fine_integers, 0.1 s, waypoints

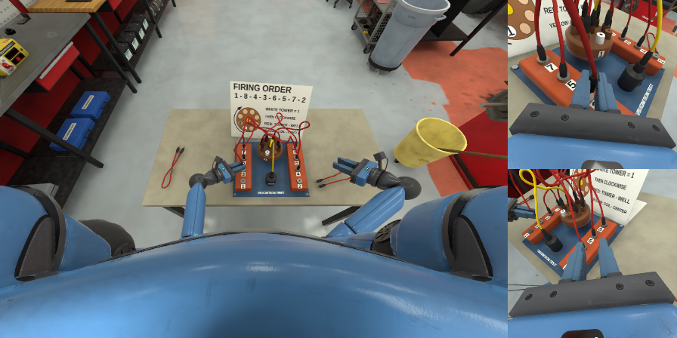R 431 -349 221, 66 61 -45, 68 -73 0, 23. L 483 58 105, 54 -77 -34, -82 -58 2, 14. Base. Head 0 63. Camera 92 0 832, 45 0 -89, 0 -100 0
43107,-34868,22092,-22194,-8758,-13761,2346,48274,5790,10507,19626,-10026,13678,1382,0,0,0,1,10991

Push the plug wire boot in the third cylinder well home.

43084,-34960,22006,-22127,-8877,-13766,2346,48474,5590,10307,19636,-10148,13702,43,21,-10,-5,56,10970
